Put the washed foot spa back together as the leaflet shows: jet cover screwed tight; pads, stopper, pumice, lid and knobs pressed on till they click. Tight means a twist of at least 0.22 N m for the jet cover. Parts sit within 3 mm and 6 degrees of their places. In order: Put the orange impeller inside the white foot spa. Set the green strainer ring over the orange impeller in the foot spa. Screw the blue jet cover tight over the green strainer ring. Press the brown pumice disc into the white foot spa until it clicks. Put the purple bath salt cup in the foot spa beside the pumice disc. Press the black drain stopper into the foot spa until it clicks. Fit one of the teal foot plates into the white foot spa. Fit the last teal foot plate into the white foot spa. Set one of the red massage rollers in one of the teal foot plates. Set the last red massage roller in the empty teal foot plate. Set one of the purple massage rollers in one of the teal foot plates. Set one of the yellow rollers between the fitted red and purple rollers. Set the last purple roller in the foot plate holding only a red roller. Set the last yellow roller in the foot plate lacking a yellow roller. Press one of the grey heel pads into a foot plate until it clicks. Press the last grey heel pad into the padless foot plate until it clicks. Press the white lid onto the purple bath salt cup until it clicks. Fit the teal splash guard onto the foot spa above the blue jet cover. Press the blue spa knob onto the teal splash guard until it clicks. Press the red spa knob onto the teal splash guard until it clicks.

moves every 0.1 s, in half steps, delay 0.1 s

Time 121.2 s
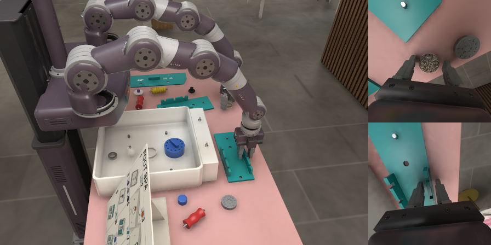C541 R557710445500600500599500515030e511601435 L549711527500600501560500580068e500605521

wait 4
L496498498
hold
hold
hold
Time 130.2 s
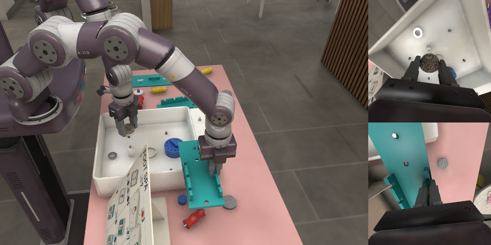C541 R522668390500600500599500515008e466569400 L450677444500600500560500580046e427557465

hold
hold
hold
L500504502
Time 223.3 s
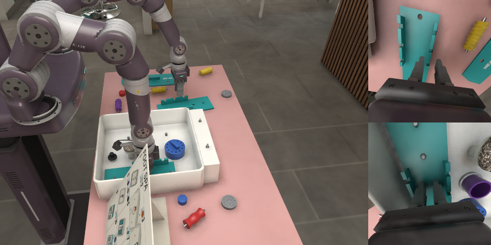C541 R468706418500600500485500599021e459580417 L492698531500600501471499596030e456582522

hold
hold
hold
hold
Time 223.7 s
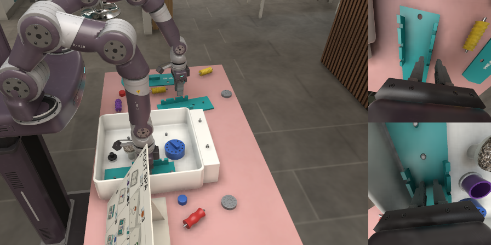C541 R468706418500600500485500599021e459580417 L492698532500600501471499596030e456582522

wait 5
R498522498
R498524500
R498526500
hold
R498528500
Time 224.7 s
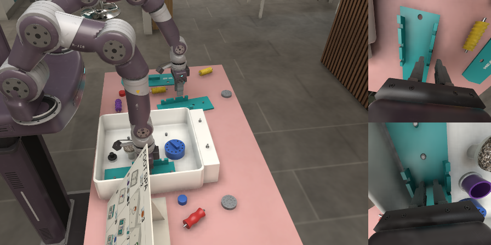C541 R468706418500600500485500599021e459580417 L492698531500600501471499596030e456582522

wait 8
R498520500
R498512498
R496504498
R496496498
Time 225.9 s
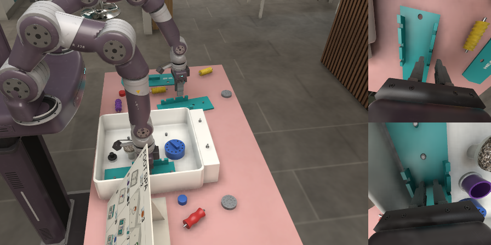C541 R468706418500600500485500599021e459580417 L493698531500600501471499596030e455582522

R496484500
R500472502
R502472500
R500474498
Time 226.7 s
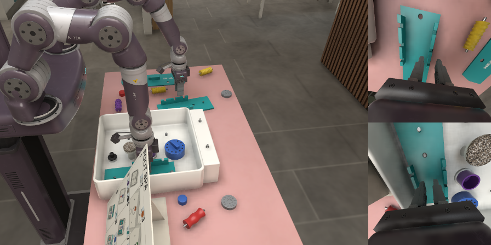C541 R468697418501600500485500599021e457570417 L493698531500600501471499596030e455582522

R492496512
R490498524
R489500530
R489500530
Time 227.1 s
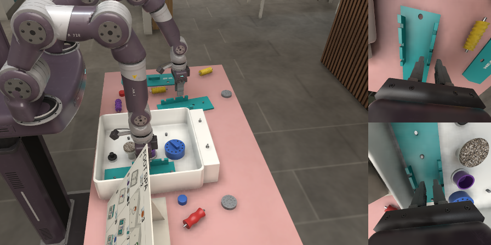C541 R467696422500600500485500599021e456569421 L493698531500600501471499596030e455582522

R487500528
R487502526
R492504516
R496506504
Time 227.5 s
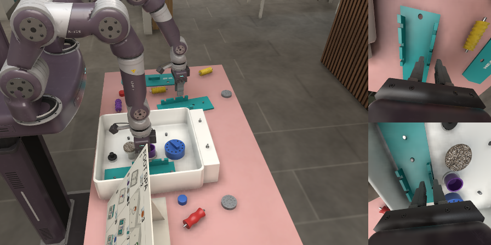C541 R465696428500600500485500599021e454570426 L493698531500600501471499596030e455582522

R496506500
hold
hold
hold
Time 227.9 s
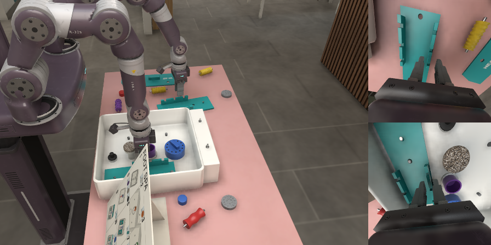C541 R464697428500600500485500599021e455571426 L493698531500600501471499596030e455582522

R498506498
R498514498
R498518498
R496518498
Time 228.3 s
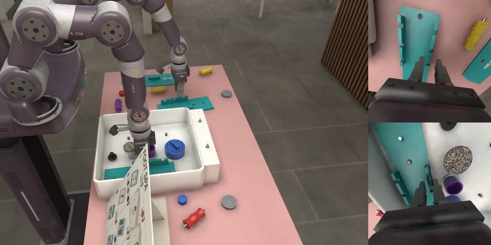C541 R464700428500600500485500599021e455573426 L493698531500600501471499596030e455582522

R496516500
R496514500
R496514498
R496514496498498500500
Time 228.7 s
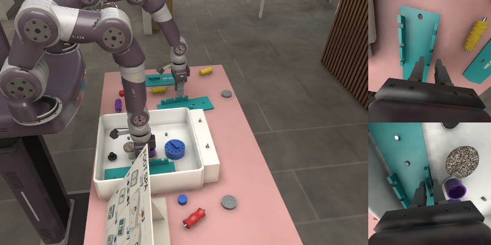C541 R464704428500600500485500599021e455577426 L493698531500600501471499596030e455582522

R498508498
hold
hold
hold
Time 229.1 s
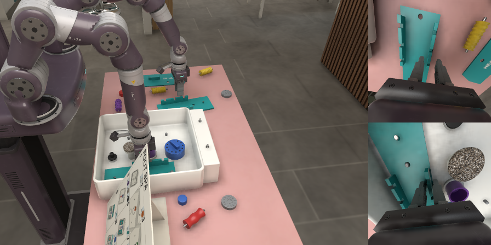C541 R464705428500600500484500599021e453579425 L492698531500600501471499596030e455582522

hold
R498500498500500500480
hold
hold
hold
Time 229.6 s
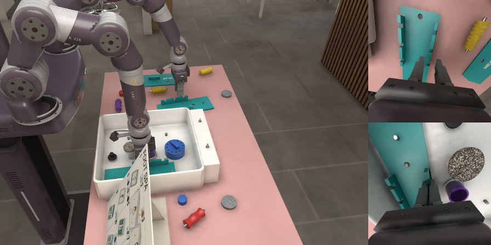C541 R464705428500600500484500599008e453579425 L493698531500600501471499596030e455582522

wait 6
R498498498
hold
R500498498
R500496498
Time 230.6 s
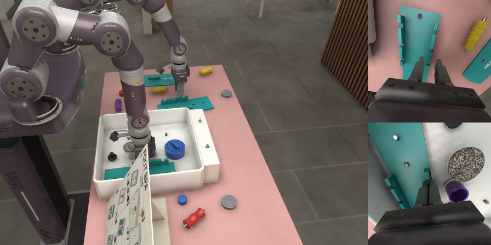C541 R464705428500600500484500599008e454579425 L493698531500600501471499596030e455582522

R500496500
R500494500
hold
hold
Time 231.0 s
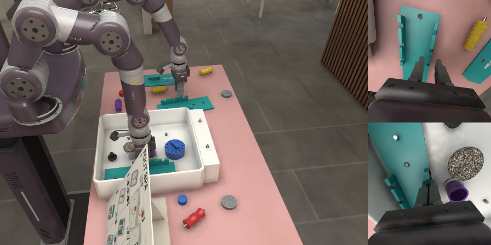C541 R464705428500600500484500599008e453578425 L493698531500600501471499596030e455582522

hold
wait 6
R498492500
R498486500
R498484500
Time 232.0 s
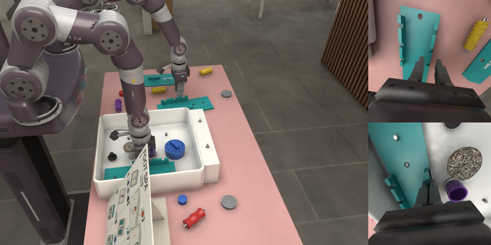C541 R464703428500600500484500599008e453577425 L493698531500600501471499596030e455582522

R500484500e504486502 Le498502500
R500476500e504480502 Le496504500
R498470500
R498470498
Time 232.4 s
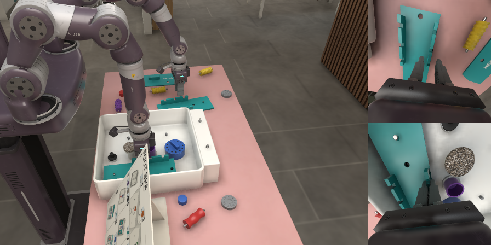C541 R464699428500600500484500599008e453572425 L493698531500600501471499596030e455582522

R498470498
R500468500
R500470500
R498472500
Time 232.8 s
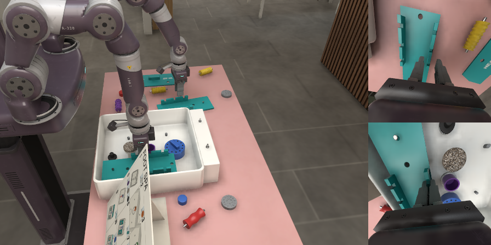C541 R464692428500600500484500599008e451566425 L493698531500600501471499596030e455582522

R498472500
R498482500
hold
hold
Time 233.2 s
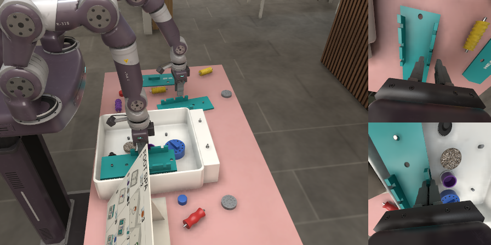C541 R464689428500600500484500599008e449563424 L493698531500600501471499596030e455582522

hold
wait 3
R498508500e514510504 Le498502500
R498520500
R500526498
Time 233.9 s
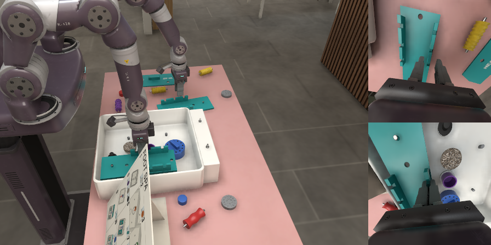C541 R464691428500600500484500599008e452565425 L493698531500600501471499596030e455582522

R500526496
R502524498
R500524500e502526498
R498524500502500498500e492528496 Le508498502
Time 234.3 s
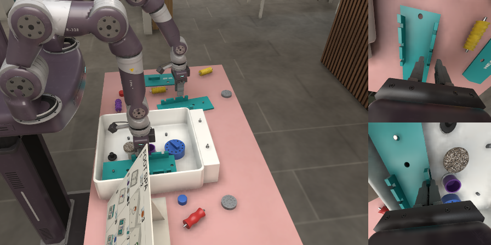C541 R464697428500600500484500599008e454572425 L493698531500600501471499596030e455583522

R498522498e490528494 Le510496502
R498512498e496516494 Le506500500
Re500506498
hold
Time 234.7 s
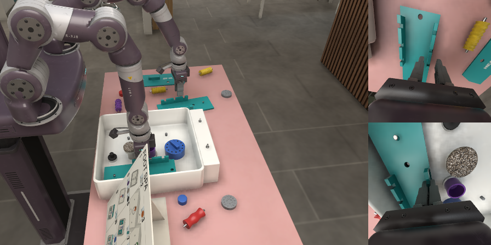C541 R464701427501600500484500599008e452575424 L493698531500600501471499596030e456582522

hold
hold
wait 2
R496500500
R496500500498500500500e518500506 Le498502500
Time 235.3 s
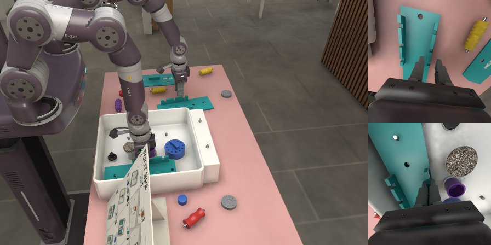C541 R464701427501600501484500599008e452575424 L493698531500600501471499596030e456582522

hold
R498502500
R496504500
R496502500
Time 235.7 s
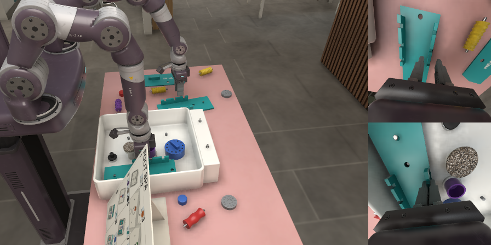C541 R464702428500600500484500599008e455576426 L493698531500600501471499596030e455582522

R496502498e494506498 Le502502500
R498502500
R498502500
hold
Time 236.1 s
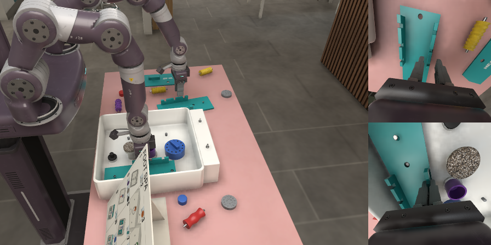C541 R464703428501600500484500599008e456576426 L492698531500600501471499596030e455582522

R498504500
R496504500
R496504500
R496502500e488506496
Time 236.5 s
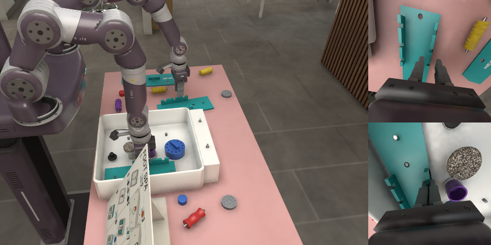C541 R464704428500600500484500599008e456578426 L493698531500600501471499596030e456582522

R496502500
Re488506496
R498500500
R498500500
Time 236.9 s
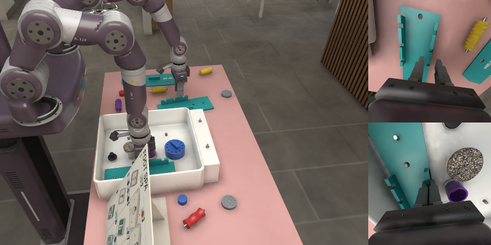C541 R464705428500600500484500599008e456578426 L493698531500600501471499596030e456582522

R496502500
hold
R498504500
hold
Re486508496
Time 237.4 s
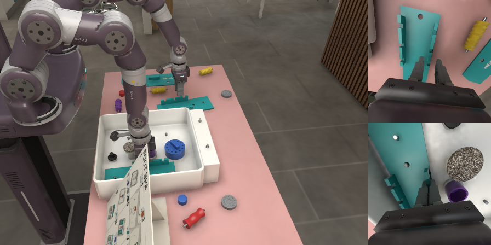C541 R464705428500600500484500599008e456578426 L492698531500600501471499596030e456582522

R498504498
hold
hold
hold
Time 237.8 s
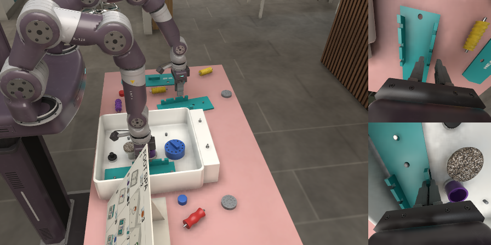C541 R464705428500600500484500599008e456578426 L492698531500600501471499596030e456582522

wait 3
R498506498
R498508498e482512494
R498510498502500500500
R498512498
R498514498
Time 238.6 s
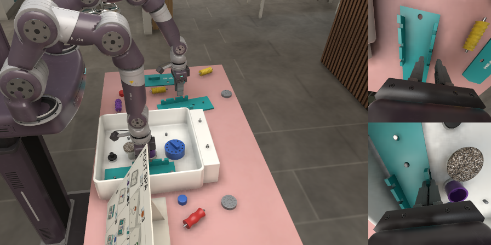C541 R464705428500600500484500599008e454579425 L492698531500600501471499596030e456582522

hold
R498516498
R498518498502500500500
hold
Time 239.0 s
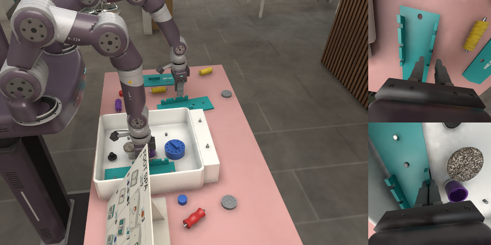C541 R464705428500600501484499599008e452579425 L492698532500600501471499596030e456582522

R498520500
R498520500502500500500
hold
hold
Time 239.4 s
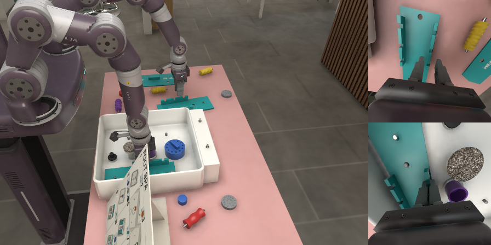C541 R464705428500600501484499599008e452579424 L492698531500600501471499596030e456582522

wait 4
R498516498
R498512498
R498508498500500500500
R496504496
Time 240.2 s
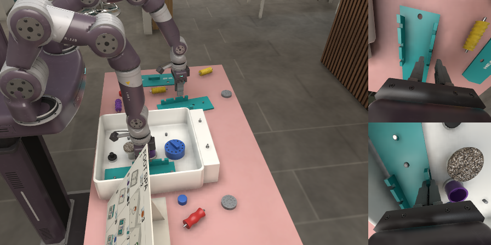C541 R464705428501600501484499599008e452579425 L493698532500600501471499596030e456582522

R498502496
R498498498498500500500
hold
R498500500500500500514
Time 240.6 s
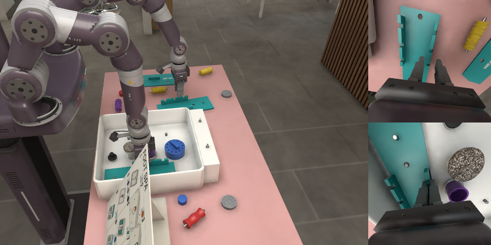C541 R464705428501600500484500599008e453579425 L493698531500600501471499596030e456582522

R498498500500500500512
hold
R496500498
hold
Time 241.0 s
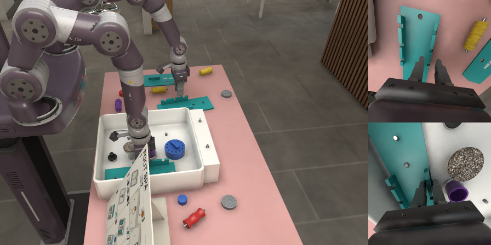C541 R464705428500600500484500599020e454579425 L492698531500600501471499596030e456582522

hold
hold
hold
R498490500 L498506500
R498480500 L498512498
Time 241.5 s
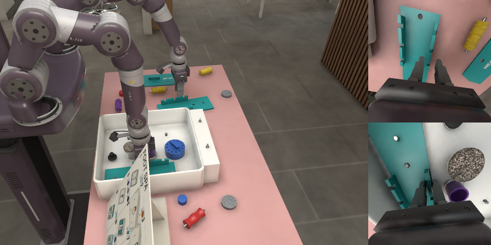C541 R464704427500600500484500599020e454578425 L493698531500600501471499596030e456582522

R500462500500502500500 L498514498
R506444500 L498514498
R512432500500506500500 L500514500
R518430500498512502500 L500514500
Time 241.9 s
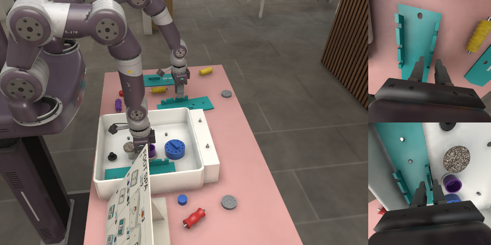C541 R465693428501600500486500599020e452567424 L493702531500600501471499596030e456585522

R518448498498514502500 L498512500
R516468498500512500500 L498508500
R516476498500512500500 L498506500
R516476498500512502500 L500504498
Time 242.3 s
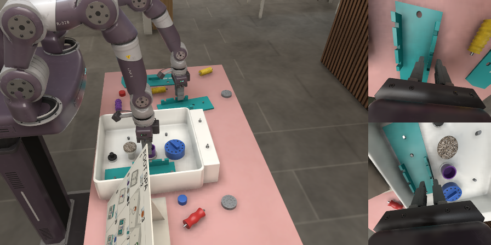C541 R469685428501600500495500600020e449561424 L493704531500600501471499596030e457587523

R518480496500516502500 L500506500
R524484492500524500500 L500510500
R532488489500530500530 L500512500
R534492487500532500500 L500512500
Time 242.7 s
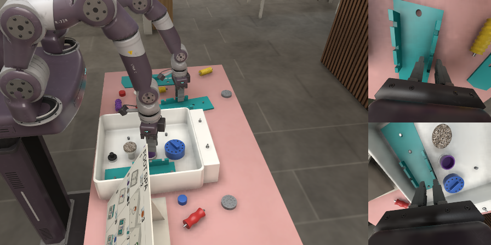C541 R475680426500600500513500599037e450558422 L493707531500600501471499596030e457590523

R534494485500532500500 L498512500
R536494485500532498500 L498512500
R534494483500532498500 L498510500
R534494483500534500500
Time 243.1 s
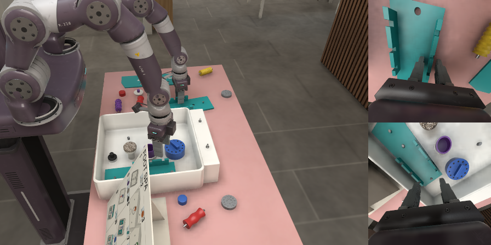C541 R484679423500600500538500593050e452559419 L493710531500600501471499596030e458593523

R532496483498534500500
R534496483498532498500
R532496485500532498500
R530498485500532500500
